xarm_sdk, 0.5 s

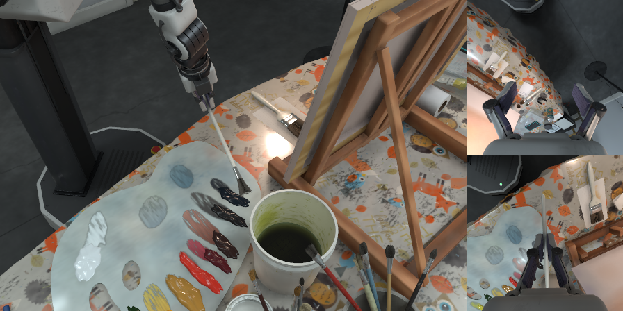R 497 -266 945, 9 23 -97, 89 42 19, 6. L 563 248 1175, 0 0 -100, 0 100 0, 96. Camera 644 -980 1607, -8 64 -76, 99 11 -1
right.set_servo_cartesian([496.8, -265.6, 944.6, 169.2, -9.3, 117.4])
right.set_gripper_position(54)
left.set_servo_cartesian([563.5, 248.2, 1174.8, -180.0, -0.2, -180.0])
left.set_gripper_position(850)

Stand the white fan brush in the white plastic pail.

right.set_servo_cartesian([521.4, -317.8, 1057.1, 156.4, -20.5, 114.1])
right.set_gripper_position(0)
left.set_servo_cartesian([563.3, 247.5, 1175.2, -180.1, -0.1, -180.0])
